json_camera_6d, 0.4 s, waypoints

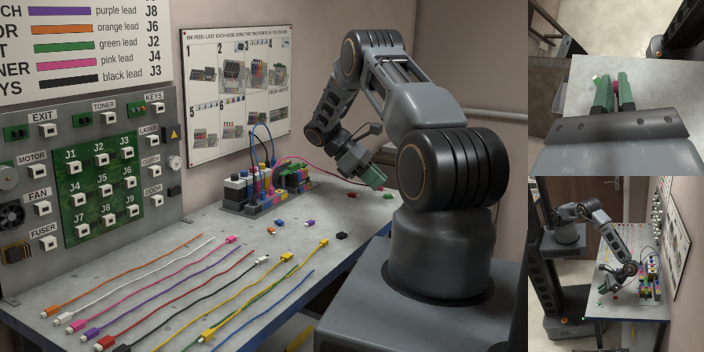R 279 13 1209, 72 69 -8, -38 29 -88, 11. Base. Camera 1301, 0 -95 -32
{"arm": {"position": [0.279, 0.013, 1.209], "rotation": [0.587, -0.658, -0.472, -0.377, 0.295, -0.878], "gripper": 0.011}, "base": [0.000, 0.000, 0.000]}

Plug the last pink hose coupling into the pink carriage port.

{"arm": {"position": [0.219, -0.059, 1.222], "rotation": [0.797, -0.319, -0.513, -0.435, 0.286, -0.854], "gripper": 0.000}, "base": [0.000, 0.000, 0.000]}
